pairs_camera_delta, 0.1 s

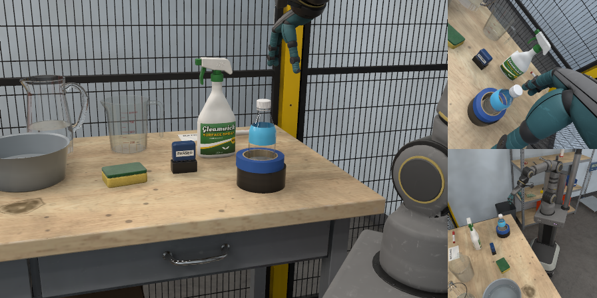R 116 -165 951, -1 95 31, -37 -29 88, 81, tips 13 -11 103, 17 88 105, 3 90 105. Camera 436, 1 -95 -31

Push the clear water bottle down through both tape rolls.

position x=+4 y=+3 z=-19 rotation rx=+0.0 ry=-1.5 rz=-0.7 grip=-1 thumb thumb_x=+0 thumb_y=+0 thumb_z=+0 index index_x=+0 index_y=+1 index_z=+0 middle middle_x=+0 middle_y=+0 middle_z=+0
